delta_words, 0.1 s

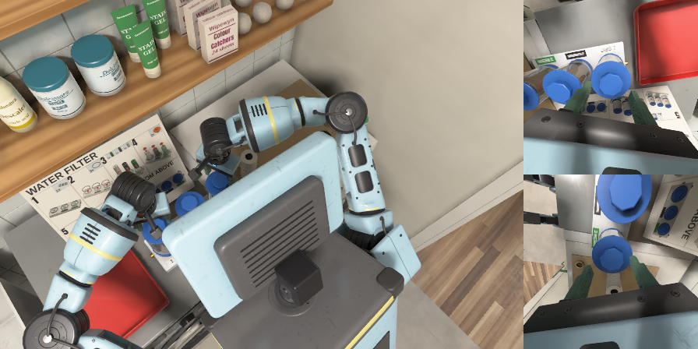R -69 940 472, 0 100 0, -90 0 44, 66. L -238 938 326, 0 100 0, -95 0 -32, 66. Base. Camera 1164, 5 89 45, 100 -6 0

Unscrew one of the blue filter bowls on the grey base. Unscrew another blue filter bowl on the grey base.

R down 24 away 3 tipaway 0 L left 1 down 25 away 1 tipaway 0 B500500500
